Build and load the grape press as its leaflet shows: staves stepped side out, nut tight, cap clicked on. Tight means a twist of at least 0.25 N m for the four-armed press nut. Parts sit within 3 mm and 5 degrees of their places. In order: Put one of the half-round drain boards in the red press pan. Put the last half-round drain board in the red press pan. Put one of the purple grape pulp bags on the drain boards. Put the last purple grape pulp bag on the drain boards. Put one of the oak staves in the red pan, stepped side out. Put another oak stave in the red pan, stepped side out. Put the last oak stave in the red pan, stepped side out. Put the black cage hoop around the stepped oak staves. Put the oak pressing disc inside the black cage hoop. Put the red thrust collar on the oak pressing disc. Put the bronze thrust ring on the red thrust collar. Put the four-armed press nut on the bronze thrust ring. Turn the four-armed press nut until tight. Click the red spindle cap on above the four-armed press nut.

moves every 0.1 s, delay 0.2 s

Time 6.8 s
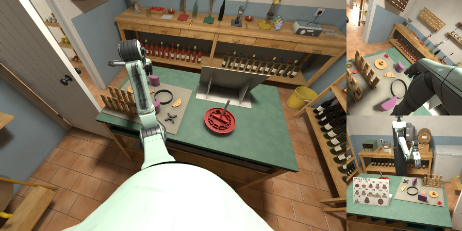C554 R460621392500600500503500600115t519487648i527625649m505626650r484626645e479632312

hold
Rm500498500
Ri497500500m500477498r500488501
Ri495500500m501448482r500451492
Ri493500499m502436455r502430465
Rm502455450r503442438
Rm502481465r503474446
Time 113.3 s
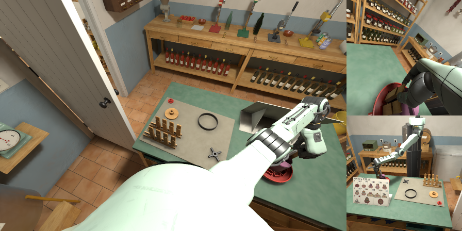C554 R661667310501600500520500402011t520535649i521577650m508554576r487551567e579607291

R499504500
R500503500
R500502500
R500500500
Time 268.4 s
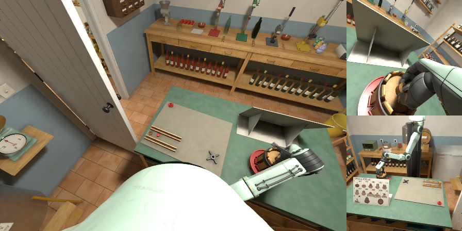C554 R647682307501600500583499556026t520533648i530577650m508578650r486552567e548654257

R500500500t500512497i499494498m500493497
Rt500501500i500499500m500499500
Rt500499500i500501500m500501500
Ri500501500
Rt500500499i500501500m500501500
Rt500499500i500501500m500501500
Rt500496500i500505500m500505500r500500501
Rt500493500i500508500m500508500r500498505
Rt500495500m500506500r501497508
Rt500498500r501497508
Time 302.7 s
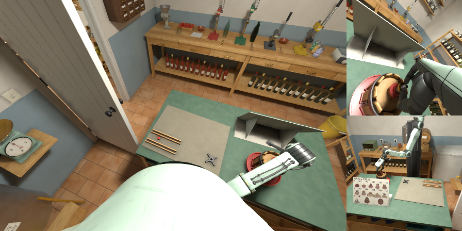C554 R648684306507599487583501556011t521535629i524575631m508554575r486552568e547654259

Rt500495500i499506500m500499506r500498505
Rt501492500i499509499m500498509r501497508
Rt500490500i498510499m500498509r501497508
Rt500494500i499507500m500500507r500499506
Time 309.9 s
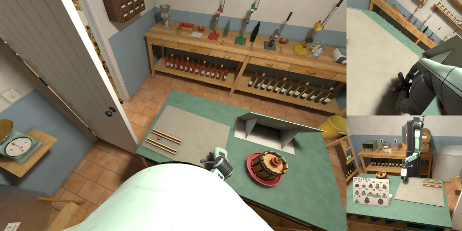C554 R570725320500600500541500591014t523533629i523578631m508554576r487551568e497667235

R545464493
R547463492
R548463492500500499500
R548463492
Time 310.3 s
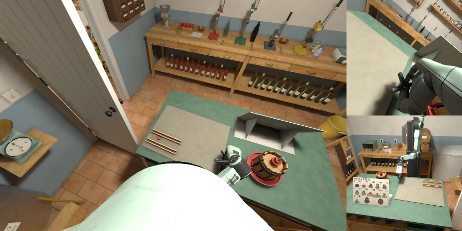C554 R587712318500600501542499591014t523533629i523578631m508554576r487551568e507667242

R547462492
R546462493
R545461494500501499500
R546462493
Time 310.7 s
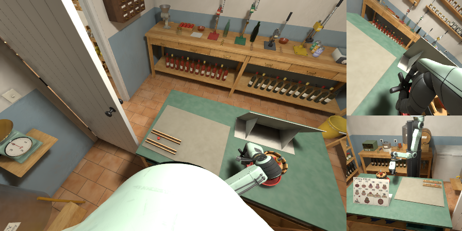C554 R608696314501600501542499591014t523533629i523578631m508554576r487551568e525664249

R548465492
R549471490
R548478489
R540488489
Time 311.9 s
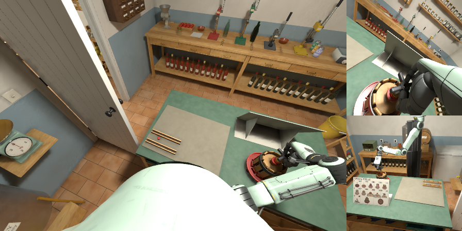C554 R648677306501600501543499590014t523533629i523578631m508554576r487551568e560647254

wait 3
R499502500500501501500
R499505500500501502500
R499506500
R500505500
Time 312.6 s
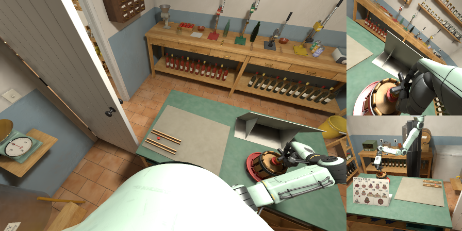C554 R648677306501600501543499590014t523533629i523578631m508554576r487551568e560647255

R500507500
R499508500
R499509500
R500509500
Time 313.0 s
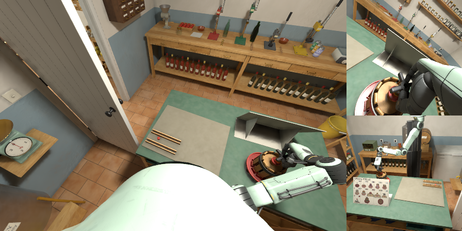C554 R648681306500600501544499590014t523533629i523578631m508554576r487551568e560647255

R500506500
hold
hold
R499499500t500503499i501495498
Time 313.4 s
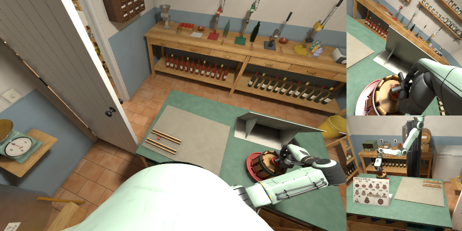C554 R648684306500600501544499590014t523533629i523578631m508554576r487551568e559648254

R499498499t501500500i500499500
R498497498t500499500i500500499
R498497498i500500499
R498497498t500499499i500500499
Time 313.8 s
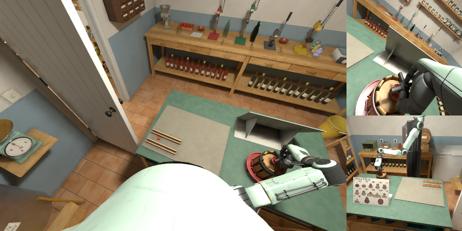C554 R648684306500600501544499590015t523532629i523579631m508554576r487551568e559648254

R498496498t500498500
R498496497499500500500t500495500i500503499m500500501r500500501
R498497497t499492501i499507498m500499506r500498506
R498497498t498490505i499511501m500498509r500499506
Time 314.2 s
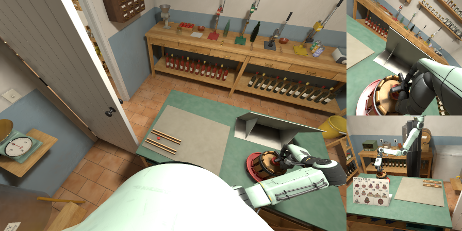C554 R647683305500600501544500590019t523530629i523583632m508554576r487551568e558648254

R498497498t495490510i497513507m500499509r500499507
R498497499t496490514i498509513m500500506r500499506
R498497499t499492513i499504515m500501504r500499505
R499497499t503491509i500506511
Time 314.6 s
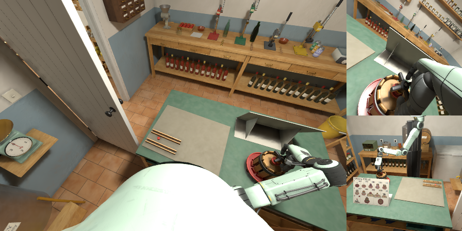C554 R647682304500600500544500590037t520518637i520597636m508552586r487549575e558649254

R499497499t503494504i500504505
R498497499i500504502m500500501
R498498498t500498501
hold
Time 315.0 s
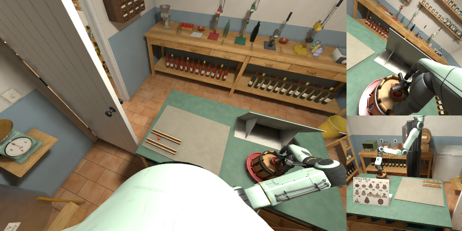C554 R646680304500600500544500590051t521508648i520604649m508553589r487548579e558649254

R500499500t498499500
hold
hold
R508500494
R514500486
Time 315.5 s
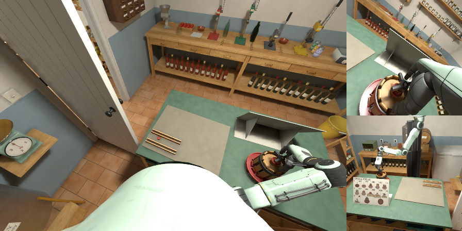C554 R646680303500600500544500590054t520507649i520605650m508553590r487548579e558649253

R511500473
R502501462
R484501464
R468500476
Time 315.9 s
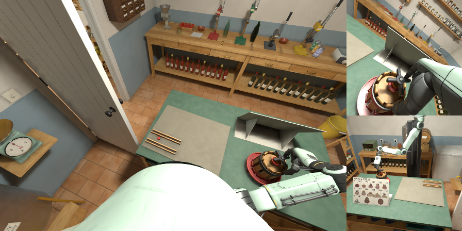C554 R650680297500600500543500590054t519507649i520606650m508553590r487548579e561647251

R461500498
R463501518
R479502534499499501500
R500502541i500499500
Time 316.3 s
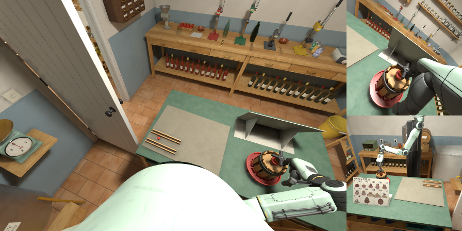C553 R639680288501600501544499590054t519506649i519607650m508553590r487548579e551654247

R521501534i500501499
R536501519
R539500496i500503499
R533499476i500503500
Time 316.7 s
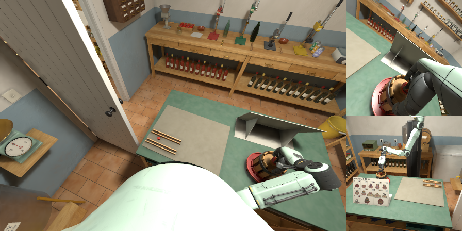C554 R638681302500600499543501590052t519506649i519602650m508553590r487548579e552653252

R515499463i499503500
R495500460
R475500470
R462500486i500498501
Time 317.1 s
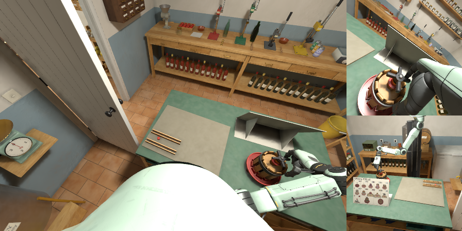C554 R650681295499600500543501590055t519507649i520608649m508553590r487548579e560647250

R461501508i501497501
R470501527i501496501
R489502538
R510501540i501499500
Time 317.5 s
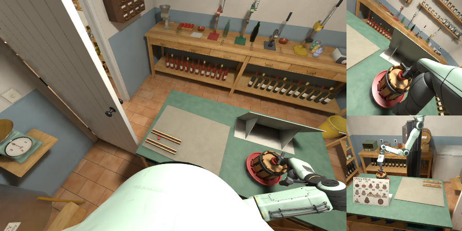C554 R637681289501600500544500590054t519507649i518607650m508553590r487548579e549655247

R529501527i501501500
R540501509i501503500
R537500486
R526499468i499503499
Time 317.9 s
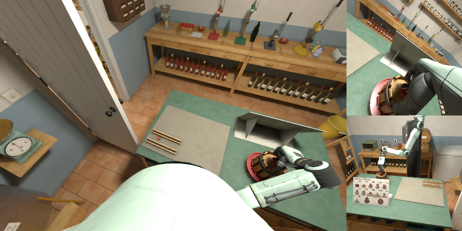C554 R639682303499600499543501590052t519506649i520602650m508553590r487548579e553652252

R505499460i499502499
R484500462
R467500478i499498500
R460500497
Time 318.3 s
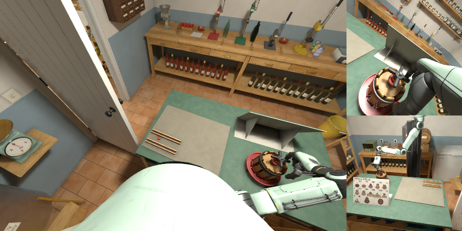C554 R649682293499600500543501590055t519507649i520608650m508553590r487548579e560648249

R465501519i500496501
R478501534
R500501539i501499500
R521502535
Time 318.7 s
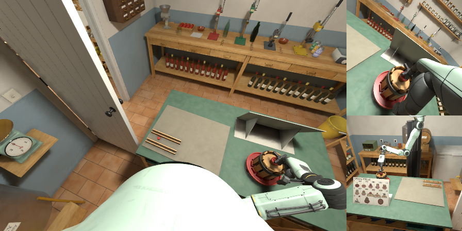C554 R635682291501600500544500590054t519507649i519606650m508553590r487548579e548656247

R536501518
R540500498i500503500
R531499477
R516499463i499503500
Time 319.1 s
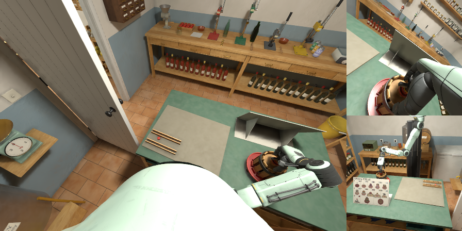C554 R641683303499600499543501590052t519506649i520603650m508553590r487548579e555651253

R494500460
R475500468
R463500487i500497500
R460500508
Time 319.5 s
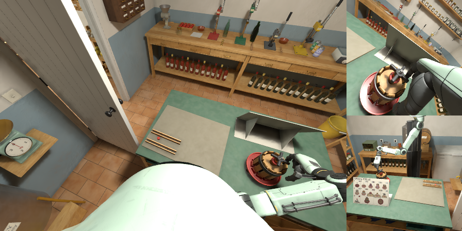C554 R648682291500600500543500590055t519507649i519609650m508553590r487548579e558649248

R471501528i501496501
R488501539
R511501538
R529501529i501501500
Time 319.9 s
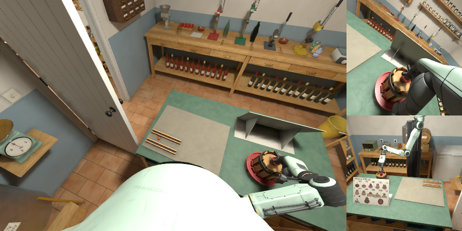C554 R634682293501600500544500590053t519506649i519605650m508553590r487548579e547656248

R531499514i500503499
R524499500
R513499496i499503499
hold
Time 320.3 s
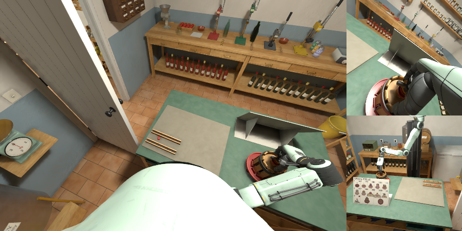C554 R642683304499600499543501590053t519507649i520603650m508553590r487548579e555651253

hold
Ri500501500
Rt500502500i500497500
R501502501t500505499i500493497
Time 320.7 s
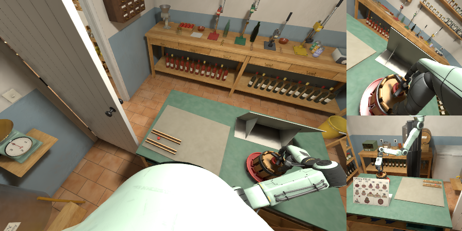C554 R646683304500600500543500590054t519507649i519606649m508553590r487548579e558649254

R502503503t501508494
R502504504t500505495i500493493
R503504504t500504494i500494492
R503504504t500502496i500496493
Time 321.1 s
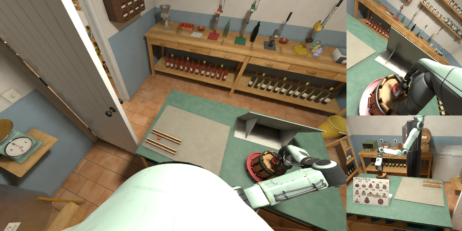C554 R646683305499600500543500590046t520512647i520601647m508553590r487548579e558649254

R503503503t500503497i500499500
Rt500506497i500496501m500500498r500500499
R500500501t501510496i501492499m500499496r500500496
Rt501511496i501489497
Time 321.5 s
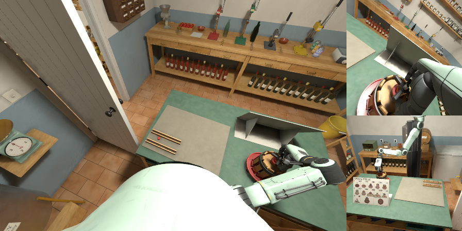C554 R647685306500600500543501590038t520517640i520595640m508553590r487548579e559648254

Rt501508498m500500496r500500496
R500500500500501499500t501504499i500497499m500500496r500500497
R500500500500508499500t501501500i500501500m500500496r500500497
R499500500500515500500t501498500i500502500m500500496r500501497
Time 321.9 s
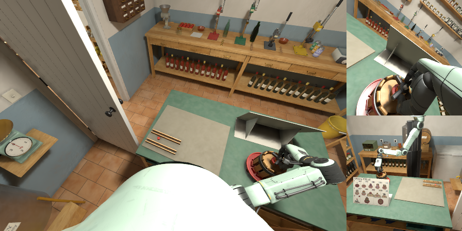C554 R647685307500600500543500590023t520527637i521585638m508552585r487548575e559648255

R499500500500519500500t500496500i499504499m500500496r500501497
R499500500500519500500t500495500i499504499m500500497r500501497
R500500501500519500500t500495500i499504500m500501498r500501499
R500500501500519500500i500504500m500501501r500501501
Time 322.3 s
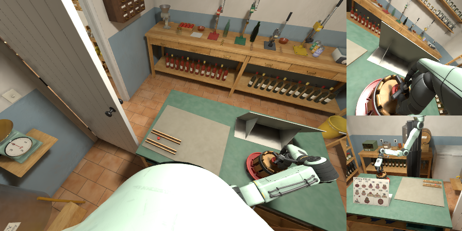C554 R647685306500600500560500580025t520526636i521587638m508552580r487549571e554651255

R500500500500519499500t501497500m500500503r500500503
R499500500499519499500m500500505r500499504
R499500501499518500500i499501501m500500505r500499504
R500500501500518500500i499501501m500500504r500499503
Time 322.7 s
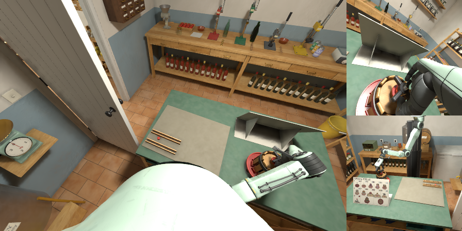C554 R648685306500600500580500560033t519521636i521592638m508553580r487550571e549654256

R500500501500519500500t501499500m500500503r500500502
R499500500499519500500r500500502
R499500501499519500500m500500502
R499500501499519500500r500500502
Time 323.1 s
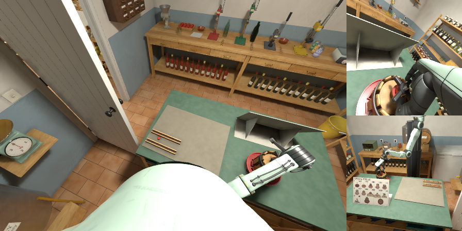C554 R648685306500600500594500535035t519519636i520593639m508553585r487549575e546655258

R499500501499519500500i500501500
R500500500500519500500
R500500500500520500500m500500501
R500500501499519500500
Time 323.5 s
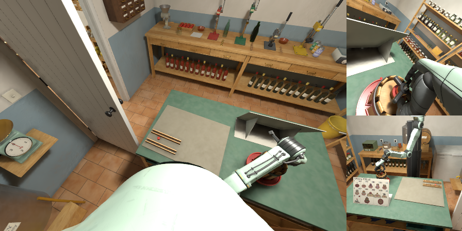C554 R647685306500600500600500507036t517518636i521594639m508553587r487549578e545654262

R500500501499514500500
R500500500499510500500
R500500500499508500500
R500500500500498500500
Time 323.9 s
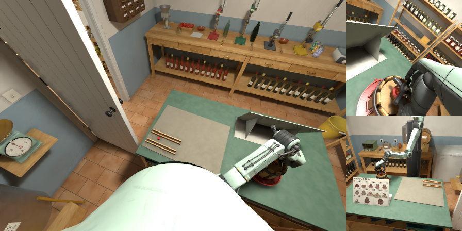C554 R648685306500600500598500482036t514519636i522594639m508552588r487549578e546653265

hold
hold
R500500501500502500500
hold
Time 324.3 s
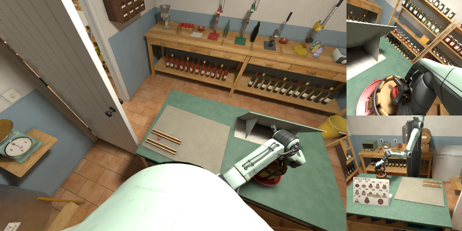C554 R648685306500600500598500483036t515519636i521594639m508552588r487549578e546653265

R500500500500503500500
R500500500500507500500
R500500500500510500500
R500500500500508500500
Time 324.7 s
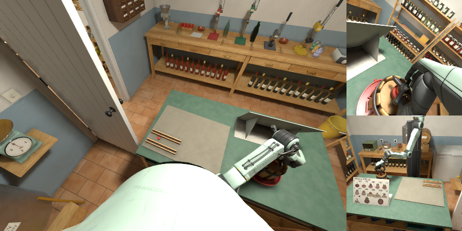C554 R648685306500600500598500480036t515519636i522594639m508552588r487549578e546653265

hold
hold
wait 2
R500500500499499500500
R500500500499495500500
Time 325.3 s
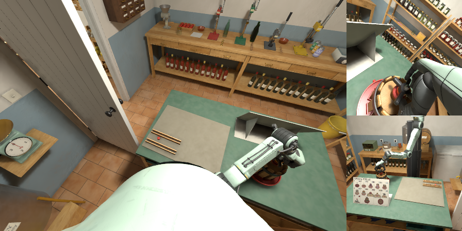C554 R647685307500600501597500474036t512519636i522594639m508552588r487549578e546652267

R500500500500492500500
R500500500501490500500
R500499500500489500500
R500497501500488500500
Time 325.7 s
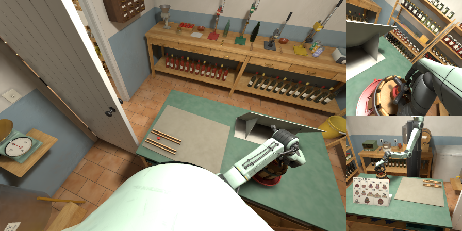C554 R648685306500600500599500483036t516518636i521594639m508552588r487549578e546653265

R500492501500488500500
R500486500500490500500t501499501m500500502r500499502
R497481501500494500500
R493480503m500500501
